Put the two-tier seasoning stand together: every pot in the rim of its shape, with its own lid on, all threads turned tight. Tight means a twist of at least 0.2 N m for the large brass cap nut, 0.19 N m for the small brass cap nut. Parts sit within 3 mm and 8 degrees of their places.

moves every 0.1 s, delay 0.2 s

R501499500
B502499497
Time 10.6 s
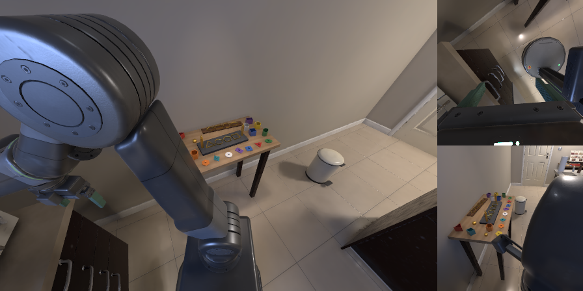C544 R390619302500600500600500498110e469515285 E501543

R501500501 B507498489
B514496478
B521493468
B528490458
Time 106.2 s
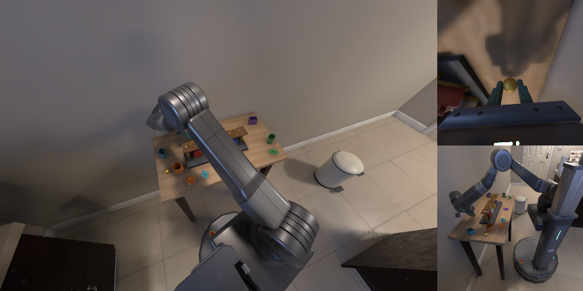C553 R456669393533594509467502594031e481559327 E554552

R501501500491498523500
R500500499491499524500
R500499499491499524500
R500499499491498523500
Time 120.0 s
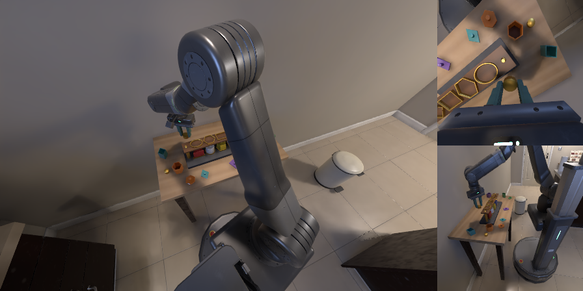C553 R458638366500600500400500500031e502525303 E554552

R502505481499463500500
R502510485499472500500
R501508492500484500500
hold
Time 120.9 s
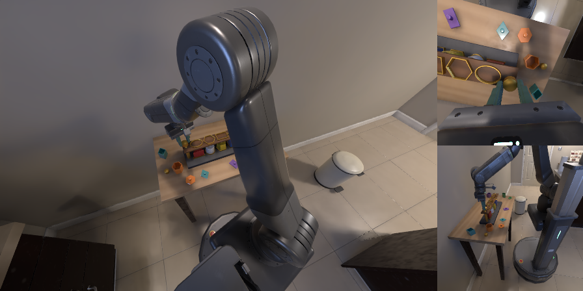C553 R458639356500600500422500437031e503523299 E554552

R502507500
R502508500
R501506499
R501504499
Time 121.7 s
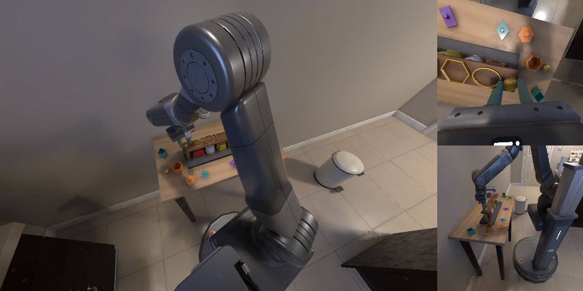C553 R459644356500600500422500437031e501525300 E554552

hold
R501500500500523500500
R501500500500546500500
R501500500500555500500
R501500500500555500500
R501500500500556500500
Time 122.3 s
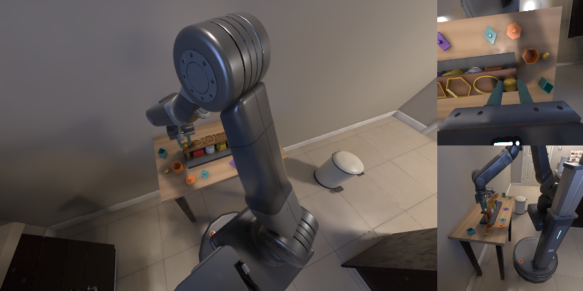C553 R458644356500600500401500486031e501525300 E554552

R501500500500556500500
R501500500500555500500
R501500500500555501500
R501500500500556501500
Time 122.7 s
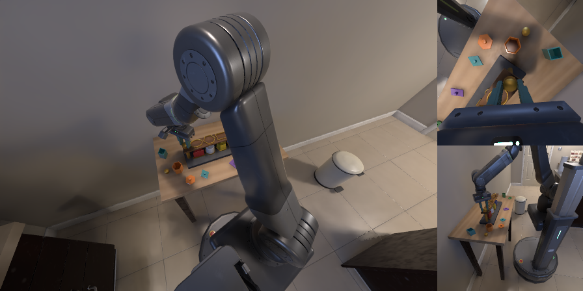C553 R458644356500600500422500563031e501525300 E554552

R501500500500556500500
R501500500500556500500
R501500500500555500500
R501500500500555500500
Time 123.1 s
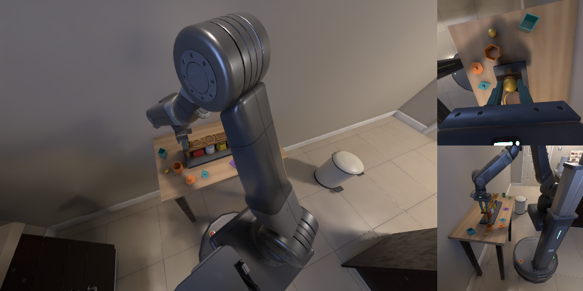C553 R458644357500600500493500600031e501525300 E554552

R501500500500556500500
R501500500500556500500
R501500500500556500500
R502500500500555500500
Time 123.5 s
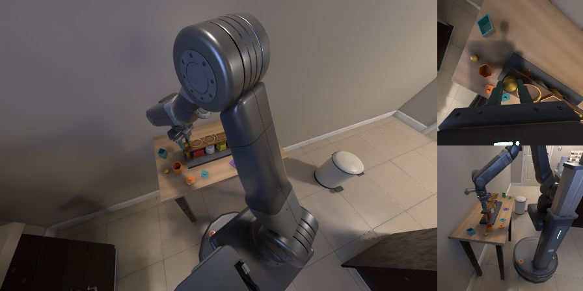C553 R458644357500600500568500573031e501525300 E554552

R502500500500555500500
R502500500500556500500
R502500500500556500500
R501500500500556500500
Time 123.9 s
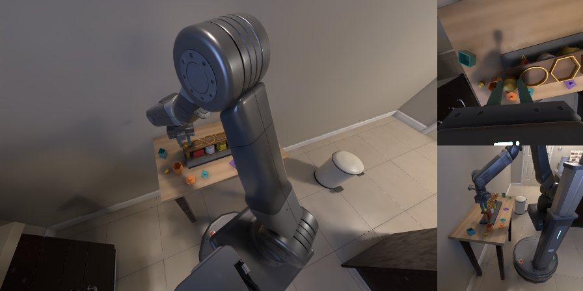C553 R458644357500600500600500500031e501525300 E554552

R501500499500555500500
R501500499500555500500
R501500499500556500500
R501500499500556500500
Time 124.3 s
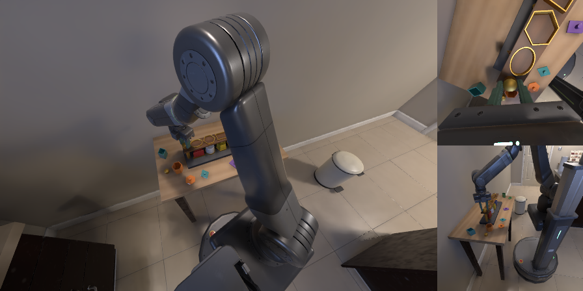C553 R458644357500600500568500427031e501525300 E554552

R501500499500555500500
R501500499500555500500
R501500499500552500500
R501500500500533500500
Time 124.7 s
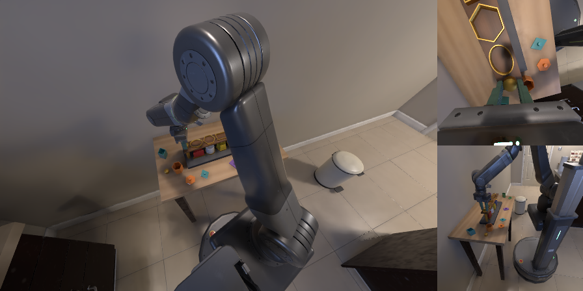C553 R459644356500600500493500400031e501525300 E554552

R501500500500512500500
hold
hold
R501500500500500500510
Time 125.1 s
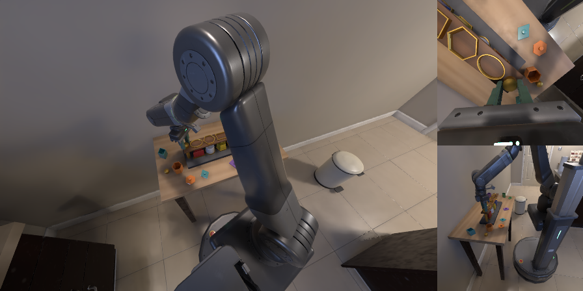C553 R459644357500600500464500407031e501525300 E554552

R501500500500500500509
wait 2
R502499499500496500500
R502499499500476500500
R501499500500453501500
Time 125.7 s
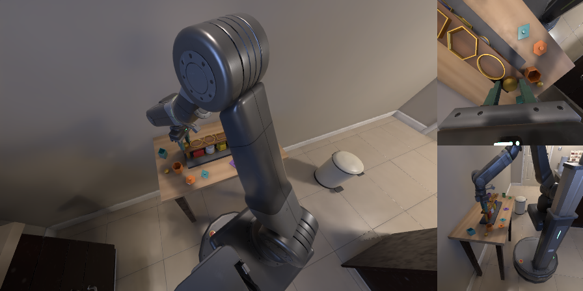C553 R459644357500600500464500407040e501525300 E554552

R501499500500442501500
R501499500500441500500
R501499500500441500500
R501500500500440500500
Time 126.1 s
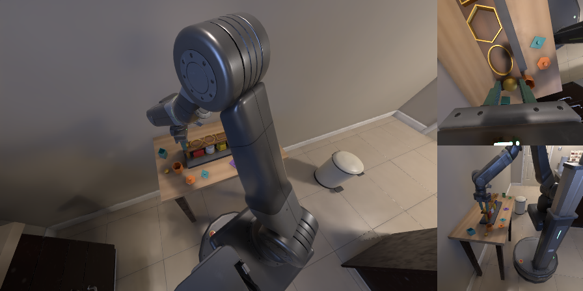C553 R459644356500600500531500405040e501525300 E554552

R501500500500440500500
R501499500500440500500
R501499500500440500500
R501499500500440500500
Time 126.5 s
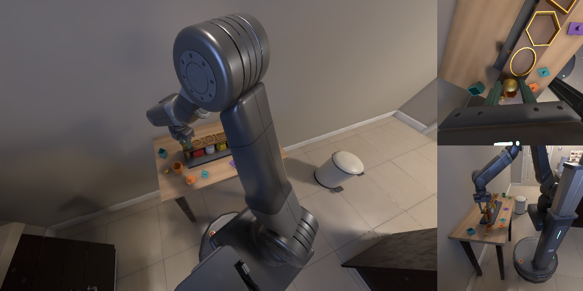C553 R458644357500600500593500463040e501525300 E554552

R501499499500440500500
R501499499500440500500
R501500499500440500500
R501500500500441500500
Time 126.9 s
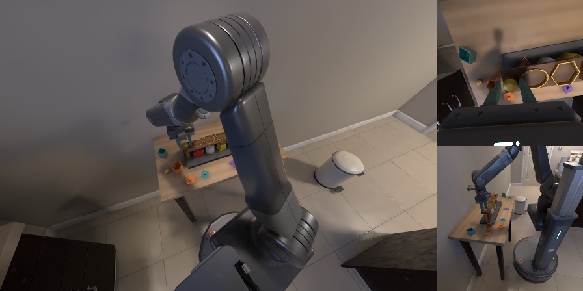C553 R458644357500600500587500549040e501525300 E554552

R501499500500441500500
R502499500500440500500
R502499499500440500500
R501499499500440500500
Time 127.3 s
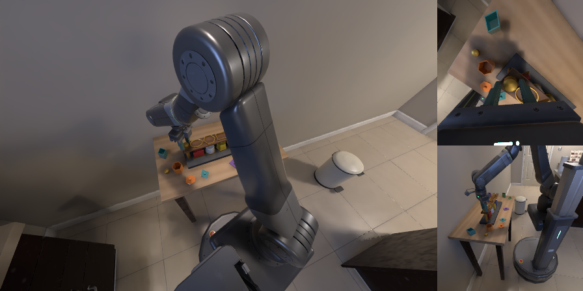C553 R458644357500600500518500598040e501525300 E554552

R501499500500440500500
R501500500500440500500
R502500500500440500500
R502499499500440501500
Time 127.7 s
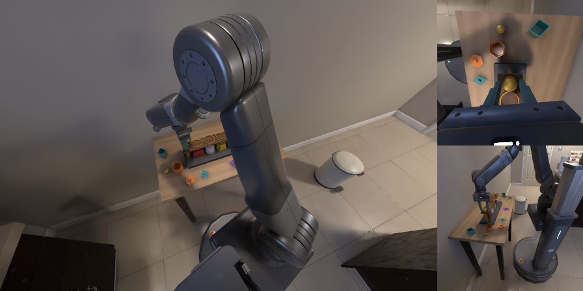C553 R458644357500600500435500576040e501525300 E554552

R502499500500441501500
R501499500500441500500
R501499500500440500500
R501499499500444500460
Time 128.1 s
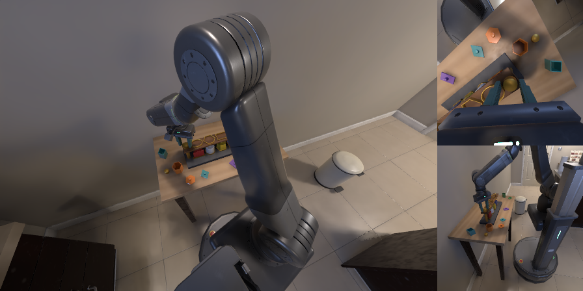C553 R459644357500600500400500498040e501525300 E554552

R501499500500465500500
R501500500500487501500
hold
R501500499500500500500
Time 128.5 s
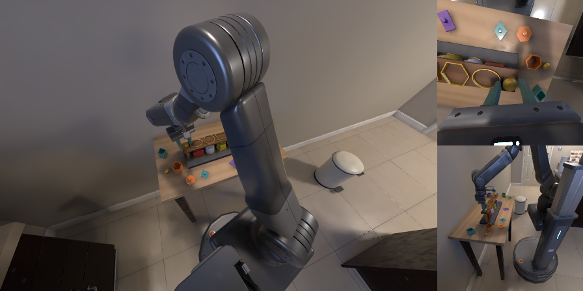C553 R458644357500600500422500438031e501525300 E554552

hold
R501500499500504500500
R501500499500523500500
R501500499500544500500
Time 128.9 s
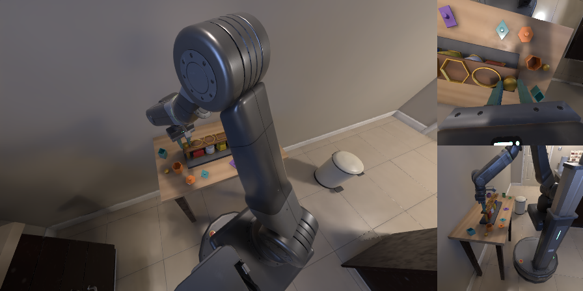C553 R458644356500600500422500438030e501525300 E554552

R501500499500554500500
R501500499500555500500
R501500499500556500500
R501500499500556500500
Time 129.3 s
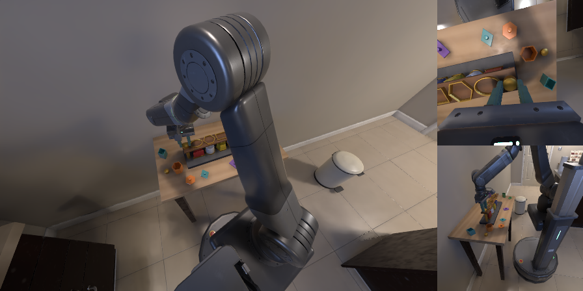C553 R458644356500600500400500496030e501525300 E554552

R501500499500556500500
R501500499500556500500
R501500499500556500500
R501500499500556500500
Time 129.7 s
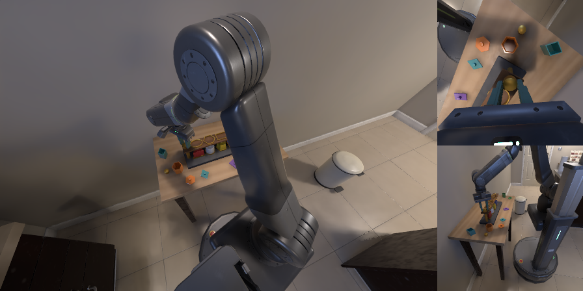C553 R458644356500600500429500570030e501525300 E554552

R501500499500556500500
R501500500500555500500
R501500500500555500500
R501500500500556500500
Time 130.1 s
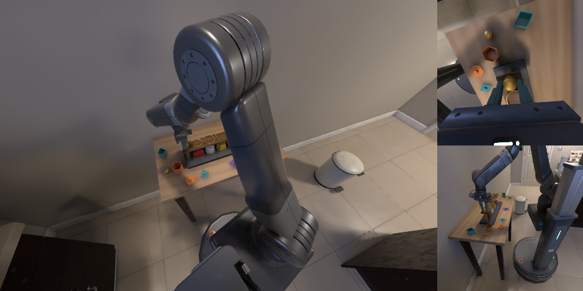C553 R459644356500600500504500600030e501525300 E554552

R501500500500556500500
R501500500500556500500
R501500500500555501500
R501500500500555501500
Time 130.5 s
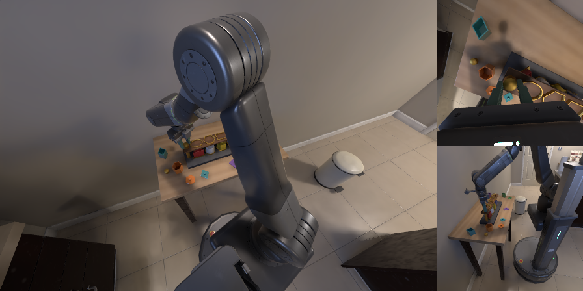C553 R458644357500600500576500565030e501525300 E554552

R501500500500556500500
R501500500500556500500
R501500500500556501500
R501500500500555501500
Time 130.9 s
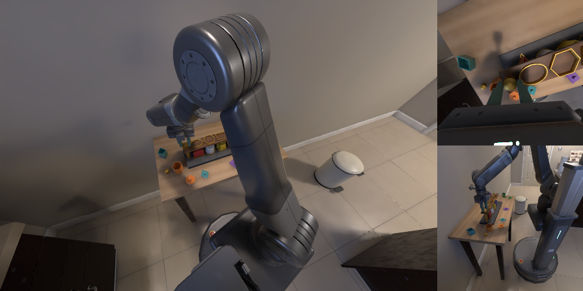C553 R458644357500600500599500489030e501525300 E554552

R501500500500555500500
R501500500500556500500
R501500500500556500500
R502500500500555500500
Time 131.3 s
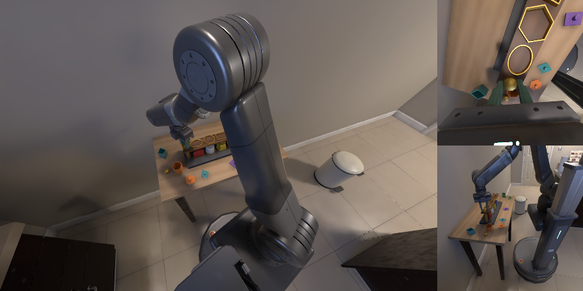C553 R458644357500600500560500420030e501525300 E554552

R502500500500555500500
R502500500500552500500
R502500500500533500500
R501500499500512500500
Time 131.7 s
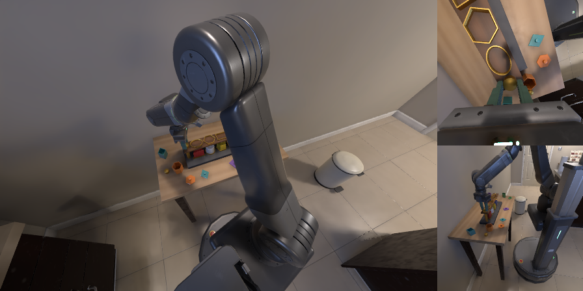C553 R458644357500600500483500401030e501525300 E554552

R501500499500502500500
hold
R502500500500500500510
hold
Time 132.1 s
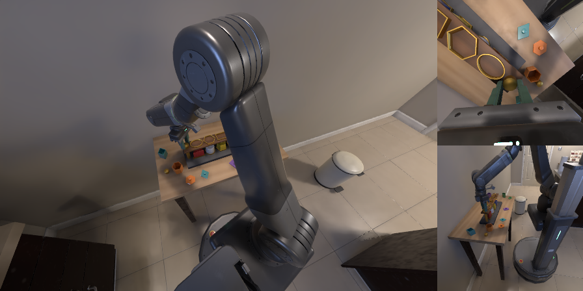C553 R458644356500600500464500407030e501525300 E554552

hold
hold
hold
hold
R501499499500496500500
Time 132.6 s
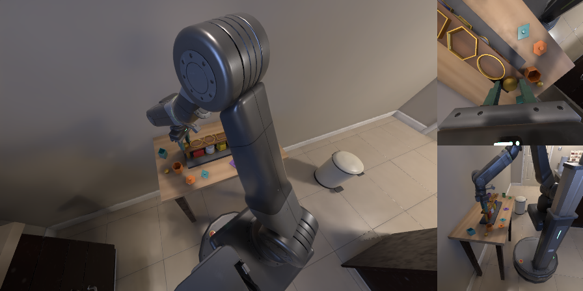C553 R459644357500600500464500407040e501525300 E554552

R501499499500476500500
R501499500500453501500
R501499500500442501500
R501500500500440500500
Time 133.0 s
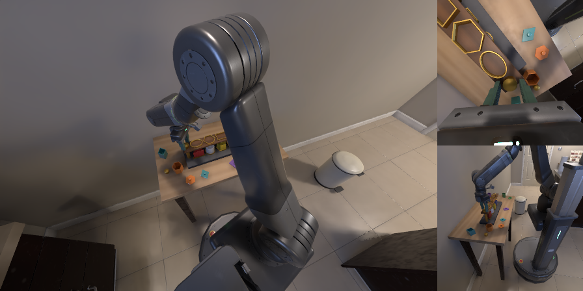C553 R459644356500600500498500400040e501525300 E554552

R501500499500440500500
R501500500500440500500
R501499500500441500500
R501499500500441500500
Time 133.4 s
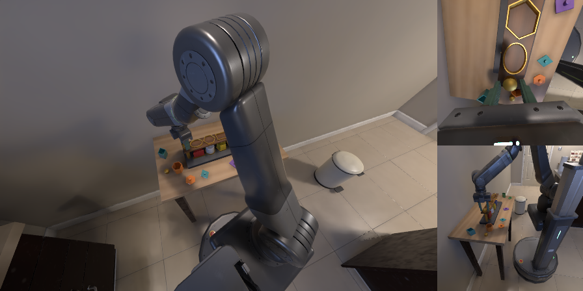C553 R459644356500600500576500435040e501525300 E554552

R501499499500440501500
R502500499500440501500
R502500500500440500500
R501499500500440500500
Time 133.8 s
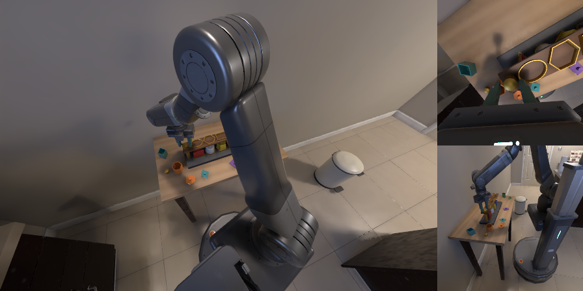C553 R458644356499600500598501518040e501525300 E554552

R501499500500440500500
R501500500501440500500
R501500500501440500500
R501500499500441500500
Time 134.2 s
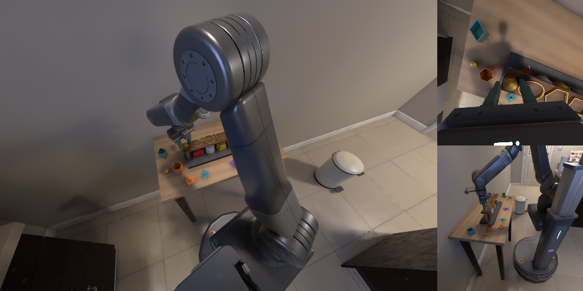C553 R458644357500600500548500588040e501525300 E554552

R501499500500441500500
R502499500500440500500
R502499500500440500500
R501500499500440500500
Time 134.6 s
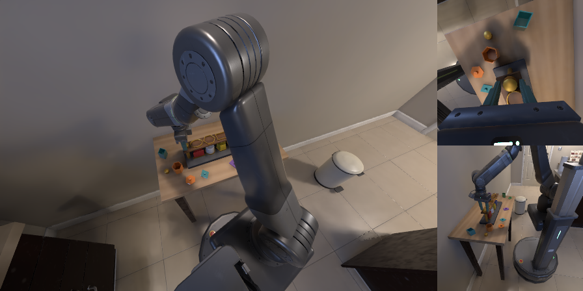C553 R458644357500600500463500593040e501525300 E554552

R501500500500440500500
R501500500500440500500
R501499500500440501500
R501499499500440501500
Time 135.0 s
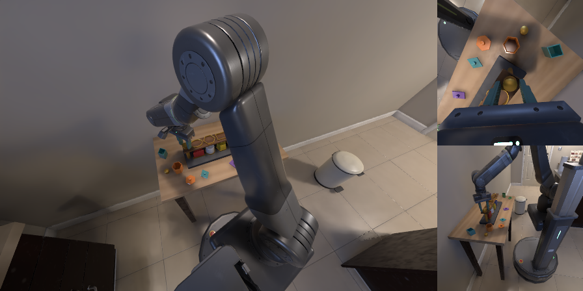C553 R458644357500600500405500530040e501525301 E554552

R502499499500441500500
R502500500500445500460
R501500500500465500500
R501500500500487501500
